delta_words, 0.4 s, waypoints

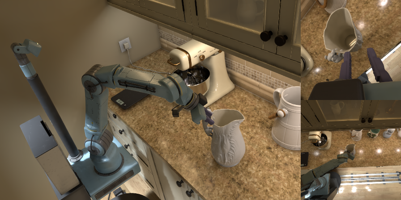R 75 735 804, 59 80 4, 1 4 -100, 32. Base. Camera 1036, -12 61 78, 98 20 0

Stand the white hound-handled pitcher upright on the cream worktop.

R right 55 down 64 near 5 tipaway 0 B500500500
